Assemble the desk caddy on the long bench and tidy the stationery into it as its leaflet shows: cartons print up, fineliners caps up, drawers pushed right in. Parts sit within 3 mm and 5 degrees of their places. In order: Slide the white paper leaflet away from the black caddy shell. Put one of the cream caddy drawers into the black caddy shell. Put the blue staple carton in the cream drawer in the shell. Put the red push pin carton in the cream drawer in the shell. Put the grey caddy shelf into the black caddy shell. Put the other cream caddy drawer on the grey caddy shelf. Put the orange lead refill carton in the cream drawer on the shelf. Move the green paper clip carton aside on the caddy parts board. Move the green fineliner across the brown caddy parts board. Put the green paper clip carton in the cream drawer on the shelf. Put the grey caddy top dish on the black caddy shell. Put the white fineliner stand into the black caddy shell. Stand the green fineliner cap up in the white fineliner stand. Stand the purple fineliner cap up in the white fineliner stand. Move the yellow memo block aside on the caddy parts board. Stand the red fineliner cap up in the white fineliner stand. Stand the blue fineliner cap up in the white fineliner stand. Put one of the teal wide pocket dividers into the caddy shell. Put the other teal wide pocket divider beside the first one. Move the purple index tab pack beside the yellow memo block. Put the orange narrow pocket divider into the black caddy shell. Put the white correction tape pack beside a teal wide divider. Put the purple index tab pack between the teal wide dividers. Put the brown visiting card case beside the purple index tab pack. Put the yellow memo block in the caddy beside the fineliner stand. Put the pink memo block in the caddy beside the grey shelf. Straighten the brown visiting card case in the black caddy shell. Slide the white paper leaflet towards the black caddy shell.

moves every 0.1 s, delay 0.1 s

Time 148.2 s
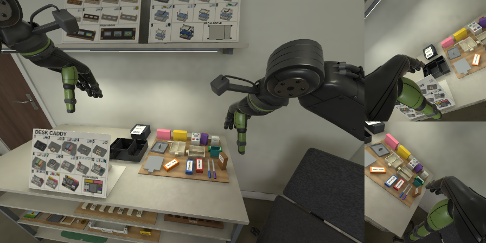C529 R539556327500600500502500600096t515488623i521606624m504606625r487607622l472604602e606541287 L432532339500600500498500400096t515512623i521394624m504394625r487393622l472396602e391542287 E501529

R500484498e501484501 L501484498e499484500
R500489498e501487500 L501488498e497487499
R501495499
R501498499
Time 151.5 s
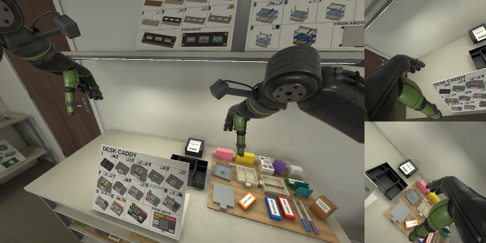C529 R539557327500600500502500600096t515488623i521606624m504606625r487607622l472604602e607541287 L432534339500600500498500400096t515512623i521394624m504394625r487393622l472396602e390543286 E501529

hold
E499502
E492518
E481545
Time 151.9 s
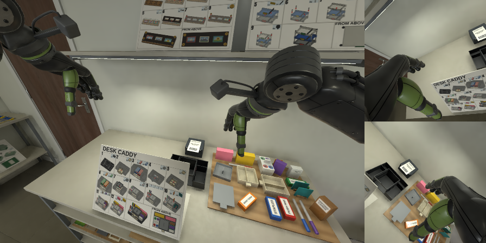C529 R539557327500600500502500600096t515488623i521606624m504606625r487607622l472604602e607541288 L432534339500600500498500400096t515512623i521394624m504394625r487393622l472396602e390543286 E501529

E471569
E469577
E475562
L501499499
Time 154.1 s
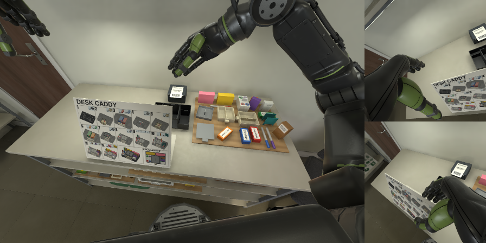C550 R496544331425555463477531592036t516524624i521574625m504577625r488580622l473582609e601554305 L416526330500600500513500401096t515512623i521394624m504394625r487393622l472396602e383534272 E492550

R508513493487514520500
R511524493489514516500
R510541494492510510500
R508556495495506506500
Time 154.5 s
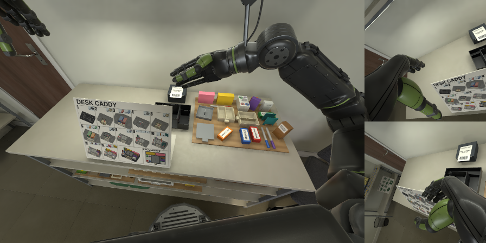C550 R498550329408528473486541590048t515515624i521579625m504579625r488580622l473582609e610562297 L416526330500600500513500401096t515512623i521394624m504394625r487393622l472396602e383534272 E492550

R506562497497504504500
R504561498498504502500e510519479
R504560499498504502500
R506561498498503502500
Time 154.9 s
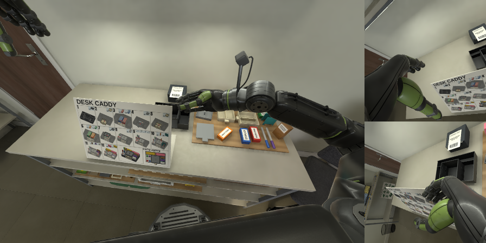C550 R500575328404520479490546588049t515515624i521579625m504579625r488580622l473582609e617572286 L416526331500600500513500401096t515512623i521394624m504394625r487393622l472396602e382535272 E492550

R506563498498503502500
R504561498498503502500
R501555497498503501500
R497543498499503501500
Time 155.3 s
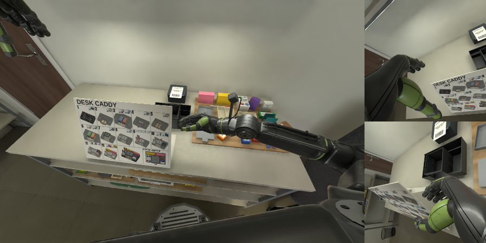C550 R503606328403515483492549587049t515515624i521579625m504579625r488580622l473582609e617585277 L416526331500600500513500401096t515512623i521394624m504394625r487393622l472396602e382535272 E492550

R488525500
R481509501
R486500501
hold
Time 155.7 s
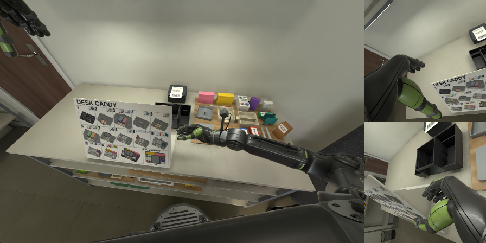C550 R498616328402514484493549587049t515515624i521579625m504579625r488580622l473582609e612592277 L416526331500600500513500401096t515512623i521394624m504394625r487393622l472396602e382535273 E492550

hold
hold
hold
hold
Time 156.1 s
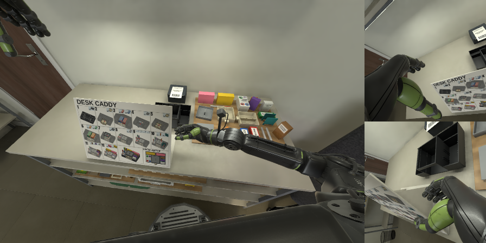C550 R497616328402514485494549587049t515515624i521579625m504579625r488580622l473582609e611594277 L416526331500600500513500401096t515512623i521394624m504394625r487393622l472396602e382535273 E492550

R500498498
hold
hold
hold
R489498500
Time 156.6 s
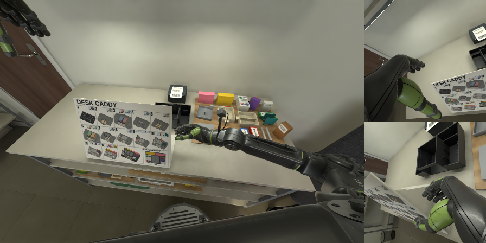C550 R497615328402514485494549587049t515515624i521579625m504579625r488580622l473582609e612594277 L416526331500600500513500401096t515512623i521394624m504394625r487393622l472396602e383535272 E492550

R477497501e481516510
R473496501e478516512
R476496501
R487497501
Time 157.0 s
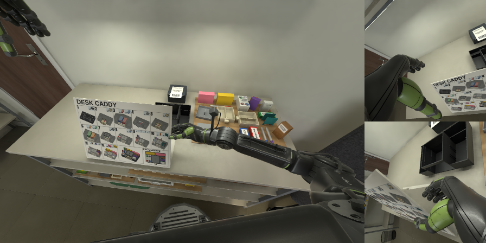C550 R489614329402514484493549587049t515515624i521579625m504579625r488580622l473582609e605599281 L416526331500600500513500401096t515512623i521394624m504394625r487393622l472396602e383535273 E492550

R497498500
hold
hold
Rt500505500i500495500m500495500r500495500l500495500
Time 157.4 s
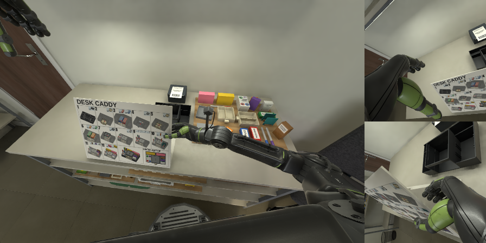C550 R485614329402515485494549587049t515515624i521579625m504579625r488580622l473582609e602601282 L416526331500600500513500401096t515512623i521394624m504394625r487393622l472396602e383535272 E492550

hold
Rt500505500i500495500m500495500r500495500l500495500
Rt500504500i500495500m500495500r500495500l500495500
Rt500504500i500495500m500495500r500495500l500495500
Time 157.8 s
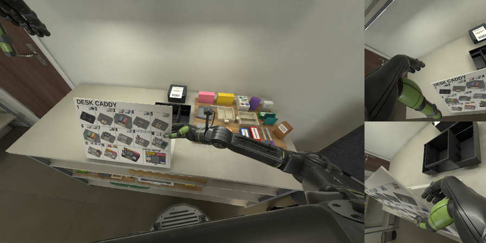C550 R485614329402515485494549587040t515519624i521574625m504574625r488575622l473577609e602601282 L416526331500600500513500401096t515512623i521394624m504394625r487393622l472396602e383535272 E492550

Ri500495500m500495500r500495500l500495500
Rt500504500i500495500m500495500r500495500l500495500
Rt500504500i500495500m500495500r500495500l500495500
Rt500504500i500495500m500495500r500494500l500495500
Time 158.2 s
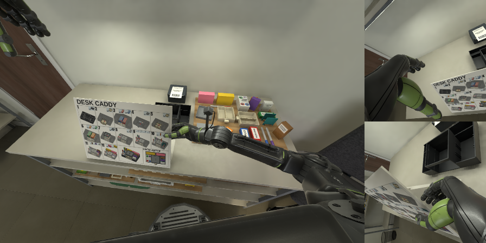C550 R485614329402515485494549587030t515523624i521568625m504568625r488569622l473570609e602601282 L416526331500600500513500401096t515512623i521394624m504394625r487393622l472396602e383535272 E492550

Rt500504500i500495500m500495500r500494500l500495500
Rt500504500i500495500m500495500r500494500l500495500
Rt499504500i500495500m500495500r500494500l500495500
Rt499504500i500495500m500495500r500494500l500495500
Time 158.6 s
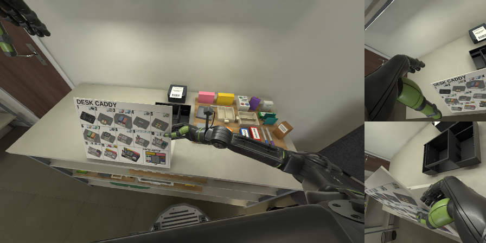C550 R485614329402515485494549587019t516528624i521562625m504562625r488562622l472564609e602601282 L416526331500600500513500401096t515512623i521394624m504394625r487393622l472396602e383535272 E492550

Rt500505500i500495500m500495500r500494500l500495500
Rt500505500i500495500m500495500r500494500l500495500
Rt500505500i500495500m500495500r500495500l500495500
Rt500505500i500495500m500495500l500495500
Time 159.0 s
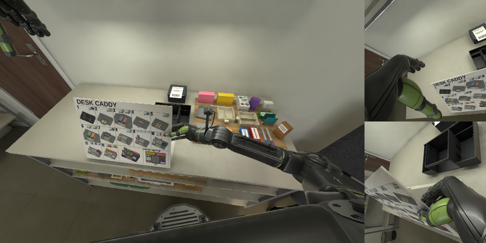C550 R485614329402515485494549587007t515533624i521556626m504556625r488554622l472558609e602601282 L416526331500600500513500401096t515512623i521394624m504394625r487393622l472396602e383535272 E492550

Rt500505500i500496500
Ri500499500
Rt501508497i500495498m500498498r500496500l500496500
Rt502516494i499491496m500496497
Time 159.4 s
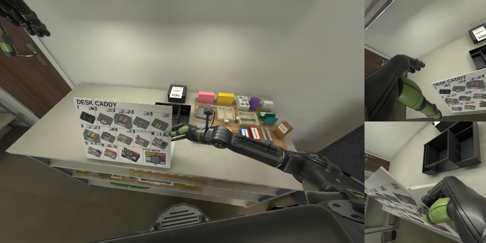C550 R485614329402515485494549587001t515537625i521553626m504552626r488551622l472553609e602601282 L416526331500600500513500401096t515512623i521394624m504394625r487393622l472396602e383535272 E492550

Rt502522491i499488495m500494497r501496498
R499499499t502521491r501495498
R495499499t502521491i499488495
R491499499499500501500r500497498
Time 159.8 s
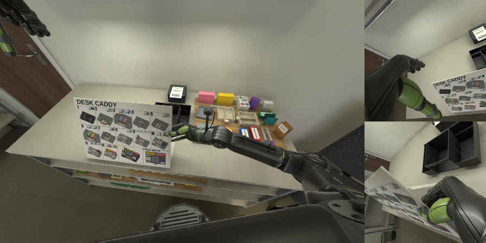C550 R485614329402515485494549587000t515538624i521551626m503551625r488549622l472549609e602601282 L416526331500600500513500401096t515512623i521394624m504394625r487393622l472396602e383535272 E492550

R489499500r501496498
R489499500
R489499500
R490499500
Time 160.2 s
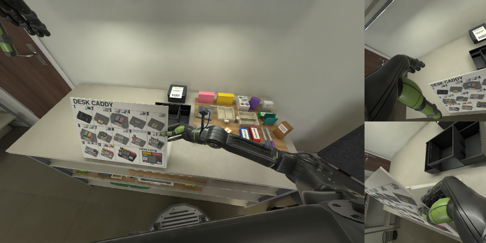C550 R480614329402514484493550587000t515538624i522551625m503551625r488549622l472549609e597604283 L416526331500600500513500401096t515512623i521394624m504394625r487393622l472396602e383535272 E492550

R494499500
hold
hold
hold
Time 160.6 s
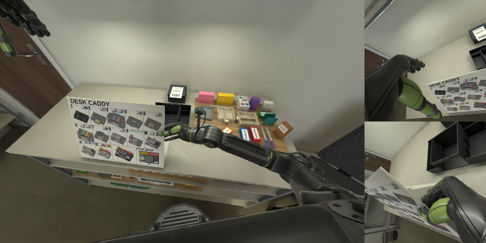C550 R478614330402514484493549587000t515538624i522551625m503551625r488549622l472549609e595605284 L416526331500600500513500401096t515512623i521394624m504394625r487393622l472396602e383535272 E492550

R488499501
R474500503
R467500503
R466500503e467509511
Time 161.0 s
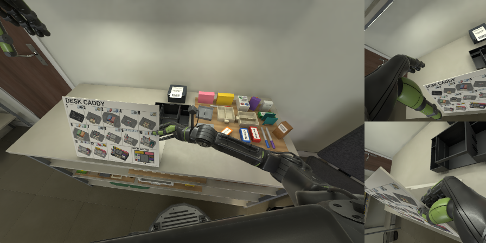C550 R470614331402514484493549587000t515537624i522551625m503550625r488549622l472549609e589608286 L416526331500600500513500401096t515512623i521394624m504394625r487393622l472396602e382535273 E492550

R466499503
R468499503
R468499502
R467499502
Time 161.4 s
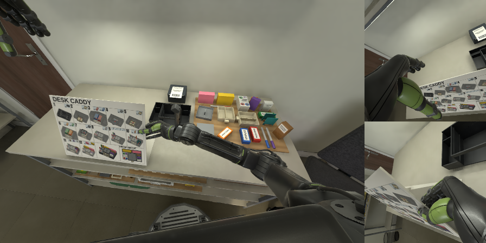C550 R455614333402514484493549587000t515537624i522551625m503550625r488549622l472549609e575612290 L416526331500600500513500401096t515512623i521394624m504394625r487393622l472396602e383535272 E492550

R466499502e465501507
R465498502e465499506
R467498502e466498505
R469498503
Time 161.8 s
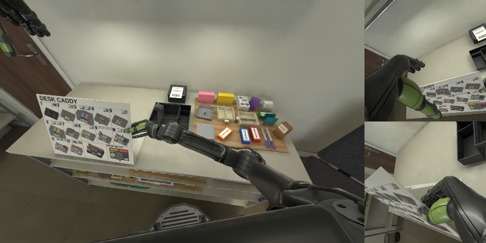C550 R440614334402514484493550587000t515537624i522551625m503550625r488549622l472549609e560613292 L416526331500600500513500401096t515512623i521394624m504394625r487393622l472396602e383535272 E492550

R469497503
R467497502
R467498502e467490505
R468499503e471483511
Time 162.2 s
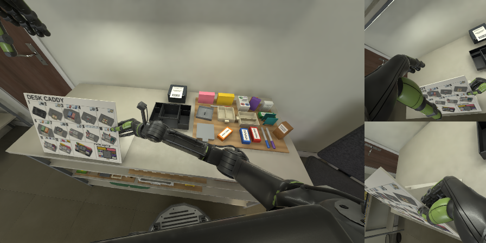C550 R425614335402514484493550587000t515537624i522551625m503550625r488549622l472549609e545611293 L416526330500600500513500401096t515512623i521394624m504394625r487393622l472396602e383535272 E492550

R469498503e473478514
R470498502e473476513
R473498502e473478509
R476498501e475481506
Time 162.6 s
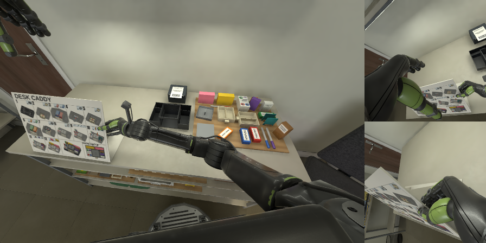C550 R411614337402514484493549587000t515537624i522551625m503550625r488549622l472549609e533603298 L416526330500600500513500401096t515512623i521394624m504394625r487393622l472396602e383535272 E492550

R487499500e485488503
hold
hold
hold
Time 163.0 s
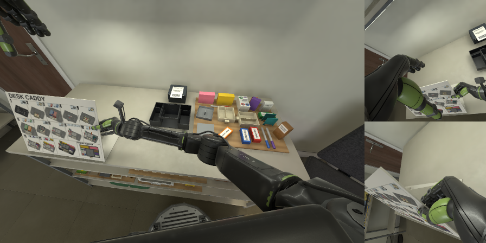C550 R406614338402514484493549587000t515537624i522551625m503550625r488549622l472549609e527597300 L416526330500600500513500401096t515512623i521394624m504394625r487393622l472396602e384534273 E492550

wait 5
Rt501512496i499494498m501498499r500498499
Rt500501500i500499500m500499500r500499500
Rt500498500i500502500m500502500r500502500l500502500
Rt500496500i500505500m499504500r500504500l499505500
R501498499t500491499i501513499m500514499r500515500l500513500
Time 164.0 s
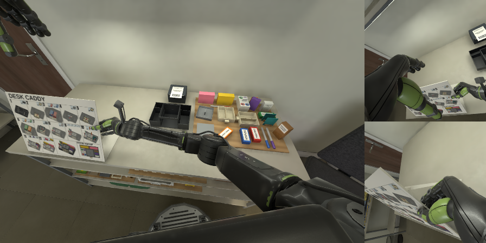C550 R406614338402514484493550587003t515534625i522553625m503552625r488551622l472551609e527598300 L416526330500600500513500401096t515512623i521394624m504394625r487393622l472396602e383534272 E492550

Rt500478499i500527500m500524501r500522500l500524500
Rt500481500i499518500m501519500r500525500l500523501
Rt500488500i499515500m501515500r500516499
Rr500509499l501510499
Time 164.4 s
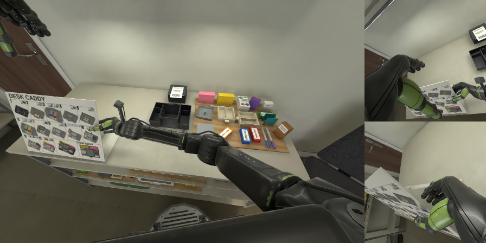C550 R406614338402514484493550587044t515516624i522575625m504574625r487575622l471575610e527597300 L416526330500600500513500401096t515512623i521394624m504394625r487393622l472396602e383534272 E492550

hold
hold
hold
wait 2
R507498499
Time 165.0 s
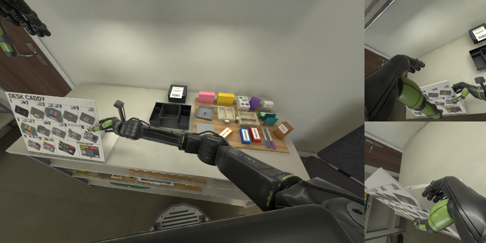C550 R406614338402514484493550587050t515514624i522579625m504579625r487580621l472582609e527597300 L416526330500600500513500401096t515512623i521394624m504394625r487393622l472396602e383534272 E492550

R517498499e517499508
R526499498e525502509
R529499496
R529498495500500500500
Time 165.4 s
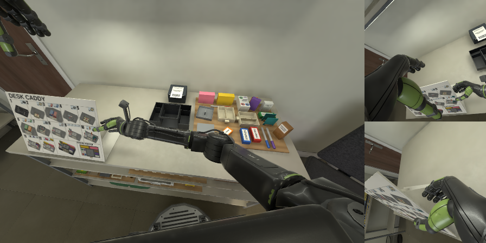C550 R412614338402514485494550587050t515514624i522579625m504579625r487580621l472582609e534598302 L416526330500600500513500401096t515512623i521394624m504394625r487393622l472396602e384534273 E492550

R528498496
R521499497
hold
hold
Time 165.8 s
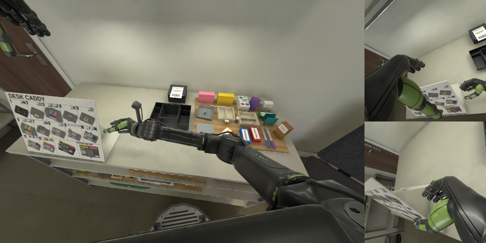C550 R423614336402514485494550587050t515514624i522579625m504579625r487580621l472582609e545602302 L416526330500600500513500401096t515512623i521394624m504394625r487393622l472396602e383534272 E492550

hold
hold
R502498499i500501500
Rt500494501i500508501m500505501r500494499l500498500
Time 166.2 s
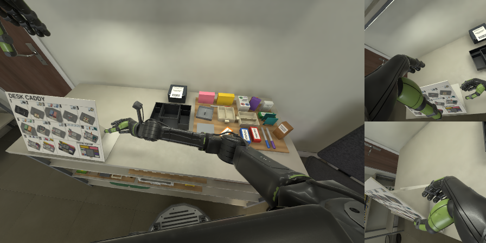C550 R423614336402514485494550587050t515514624i522579625m504579625r487580621l472582609e545602302 L416526330500600500513500401096t515512623i521394624m504394625r487393622l472396602e383535272 E492550

Rt500485501i501516501m501513501r501474487l502484498
R501499499t500478499i502522499m502521500r502463468l506462483
Rt500480498i502515499m502521500r502469453l507460461
Ri501509498m501515499r502487462l504476456
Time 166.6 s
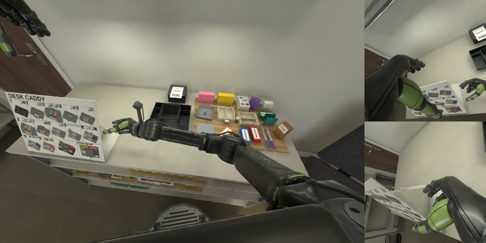C550 R424614336402514485494550587086t515496625i523599626m506596626r489547599l476553600e545602303 L416526330500600500513500401096t515512623i521394624m504394625r487393622l472396602e383534272 E492550

Ri500504499r501497478l501494470
Rl500501488
Rr500500497
R507499502500497498500t500511501i500488500m500488500r500500498l500501498 L504503500499499498500
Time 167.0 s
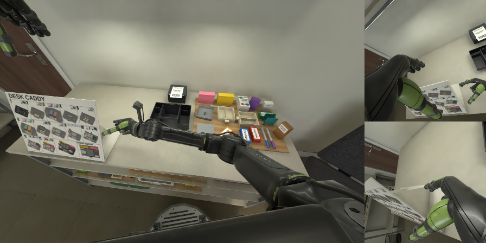C550 R424614336402514485494550587096t515488623i523604625m506606625r490540568l479538562e545602302 L416526330500600500513500401096t515512623i521394624m504394625r487393622l472396602e383534272 E492550

R519499507501492493500t500512501i500488501 L510511503499497494500e497503497
R530500511501488489500t500514501i500488500m500488500r500500499l500500499 L515517507498495490500e495504494
R537500513501485487500t500512500i500489500m500488500 L517520509497493488500e495504494
R542499515502484485500t500513500i500488500m500488500e526444526 L518523509497493487500e495505495
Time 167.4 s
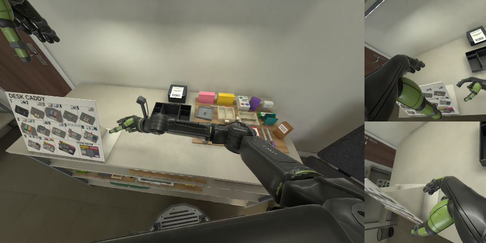C550 R432615339407526472488550586076t515501624i523591625m506593625r490540566l479539560e555585314 L421532333511599497519495402096t515512623i521394624m504394625r487393622l472396602e382536271 E492550

R544496517504483484500t500512500i500489500m500488500e523457515 L518525506496492485500e494508494
R545494515505481483500t500511500i500489500m500488500e519471508 L518527503495491484500e494513495
R549492514506479483500t500510500i500488500m500488500e517477505 L518529501495490483500
R555491516507477482500t500509500i500488500m500488500 L519532501494488482500
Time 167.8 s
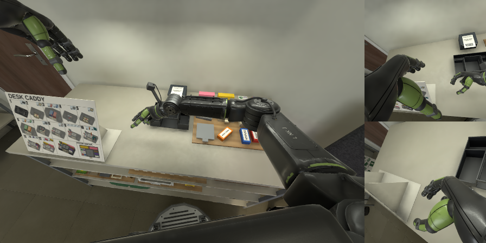C550 R449615345423545455480549585050t515514624i523578626m506580625r490540566l479539560e563573317 L428542335531595494528485405096t515512623i521394624m504394625r487393622l472396602e380539269 E492550

R558491518509476481500t500509500i500489500m500488500 L519533501493487481500
R556493519511476482500t500510500i500494500m500495500 L518534500492486481500
R555495519514476483500t500503500i500496500m500495500 L515534498492485481500
R555497517515476484500t500504500e509483501 L512532497492485482500
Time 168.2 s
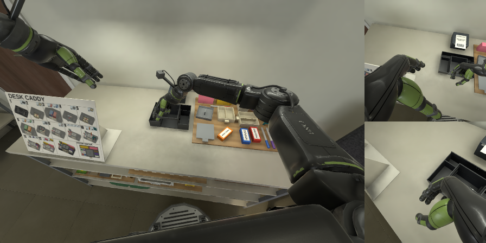C550 R477613353462572442462545581023t515527625i523564626m506566625r490540566l479539560e570563318 L438559336561579494540463416096t515512623i521394624m504394625r487393622l472396602e376551265 E492550

R556498516516476485500t500502499i500498499m500498499e514483499 L510531495491485483500e496522490
R558497514517476487500t501510497i500495498m500495498r500501498l500500498e521486496 L509531493490485484500e494520486
R559498513518476488500t500502500i500501500m501500500r500501500l501500500e526491493 L507531492490484484500
R558499514519476490500m500501501r500500501e531493489 L505530492490483484500
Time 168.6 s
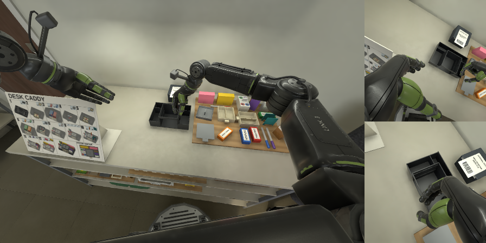C550 R504613361499589455442536573013t516533623i523560624m506561624r490540565l478539559e581557316 L442572334580560500545441433096t515512623i521394624m504394625r487393622l472396602e373559258 E492550

R557502514520476492500l500500501e533495487 L502530491490483485500
R558507513521477494500 L500530490489484486500
R558512513521477496500 L499529489489484486500
R559518515521476497500 L498529489489483487500
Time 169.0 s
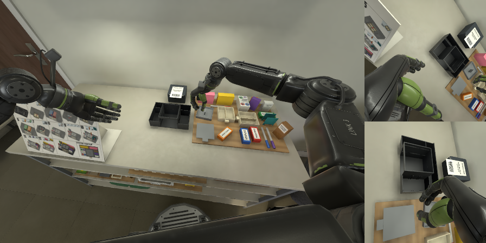C550 R526614367518597484424524561018t515531624i523563625m506563625r490540566l479539560e593556311 L443584332589544512544423453096t515512623i521394624m504394625r487393622l472396602e371562251 E492550

R558522515521477499500 L497527488489483488500
R557527512520478501500e532515471 L496524488490485490500
R551528511518480503500 L496521488491487491500
R544527510516482503500 L497517489492489493500
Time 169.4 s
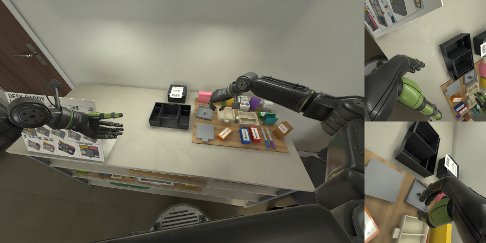C550 R555626376518595525406509533018t515531624i523564625m506563625r490540566l478539560e611564296 L441597327591529531536409480096t515512623i521394624m504394625r487393622l472396602e368564240 E492550

R536523509513485502500 L497513491494491494500
R527518508510489502500 L497510493495493495500
R517511505507493502500 L498506495497496497500
R507504501 L499502497
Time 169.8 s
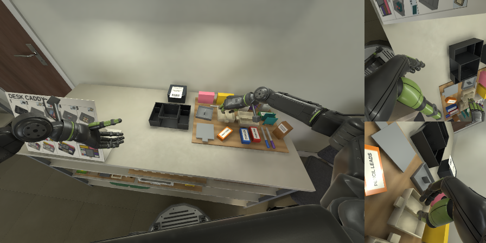C550 R568635380508590543401501516018t515531624i523564625m506563625r490540566l478539560e613570291 L440602325589524539530405492096t515512623i521394624m504394625r487393622l472396602e367563237 E492550

hold
L500499499
hold
hold
R499499499
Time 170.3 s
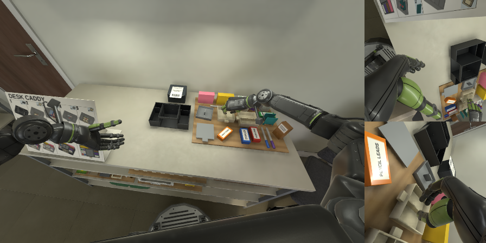C550 R569636381506589545401500514018t515531624i523564625m506563625r490540566l478539560e613572291 L440603324588524540529405493096t515512623i521394624m504394625r487393622l472396602e367563236 E492550

R498499499 L500498498
hold
hold
hold
R497502499500499500500t500489500i500510500m500510500
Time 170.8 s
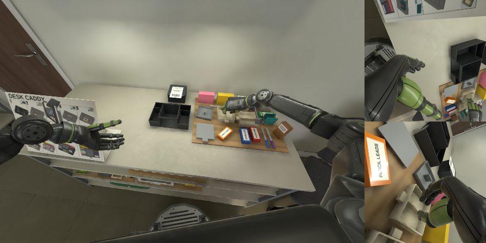C550 R569636381506589545401500514018t515531624i523564625m506563625r490540566l478539560e613572291 L440602324588524540529405493096t515512623i521394624m504394625r487393622l472396602e367563236 E492550

R496505498t500477500i500522500m500521500
R498512498500499499500t500467500i500531500m500532500
R500517499t500468499i500532499m500531501
R500518499t500478498m500523499
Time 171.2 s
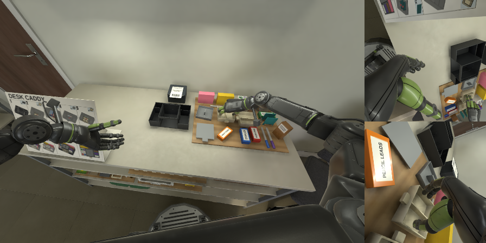C550 R568641381506589545401501512071t515504625i523590626m506590626r490540566l478539560e612573291 L440602324588524540529405493096t515512623i521394624m504394625r487393622l472396602e367563236 E492550

R499515499t500488498i500510498
R500509499
Rt504499500
Rt504501501
